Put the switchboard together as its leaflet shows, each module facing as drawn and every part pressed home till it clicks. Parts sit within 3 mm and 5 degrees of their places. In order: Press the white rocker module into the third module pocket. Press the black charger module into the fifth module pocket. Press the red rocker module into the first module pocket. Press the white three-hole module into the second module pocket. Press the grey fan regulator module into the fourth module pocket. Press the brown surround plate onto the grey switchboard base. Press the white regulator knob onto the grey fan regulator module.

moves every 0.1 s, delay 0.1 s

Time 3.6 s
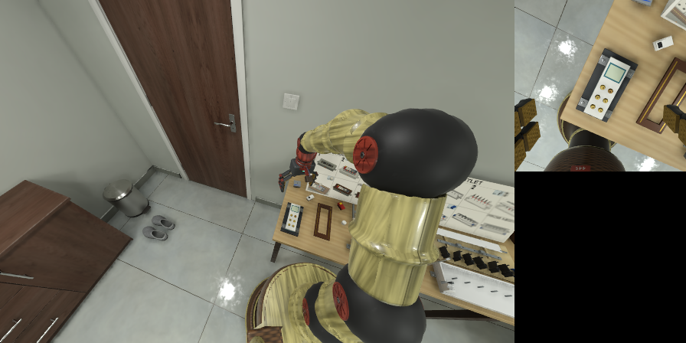C551 R552675369498600499598502518132e549540289

R533535519501494500500
R534538520501493500460
R535539520501493499460
R536538521501493499460
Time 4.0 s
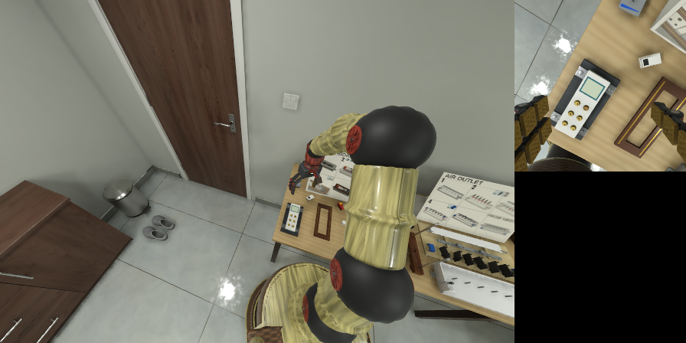C551 R563689376497600498596503527108e553546300

R536538521501493499464
R536538521501493499500
R532536519502493499500
R526532516502493499500
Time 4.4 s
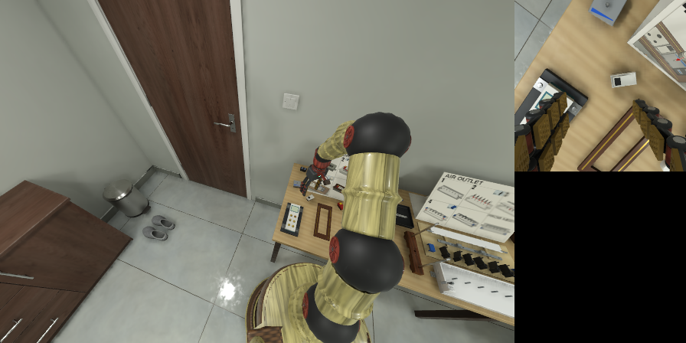C551 R578706386498600498593503536071e561558315

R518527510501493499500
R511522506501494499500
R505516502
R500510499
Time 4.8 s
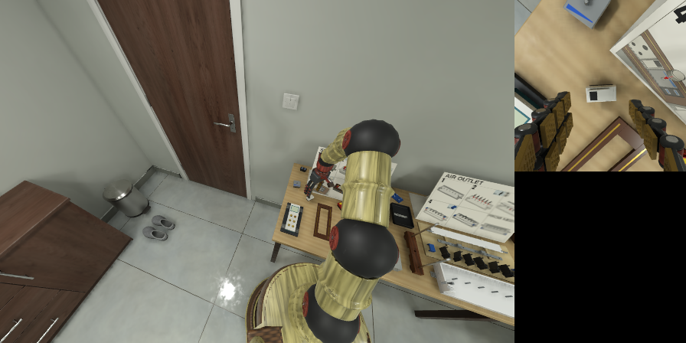C551 R585719390498600498589502545067e567569325

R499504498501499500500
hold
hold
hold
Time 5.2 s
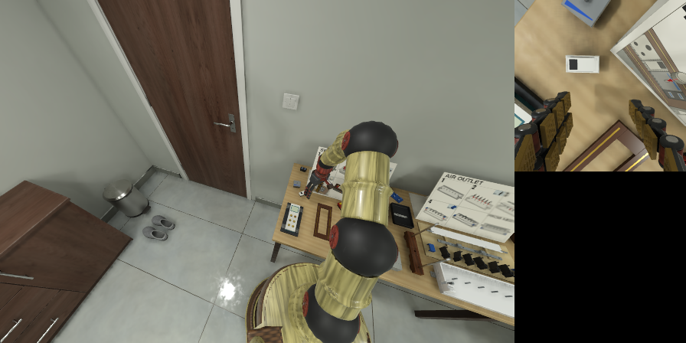C551 R585720390498600499589502546067e568570325

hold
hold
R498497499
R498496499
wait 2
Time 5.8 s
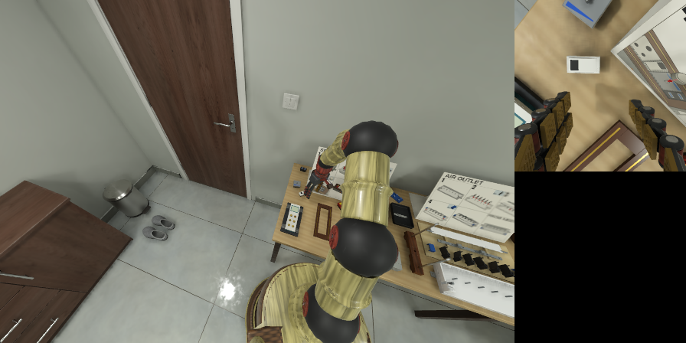C551 R585719390498600499589502546067e568569325

hold
R492500505500502500500
R484502510500503500500
R481503513500503499500
R483505512500503500500
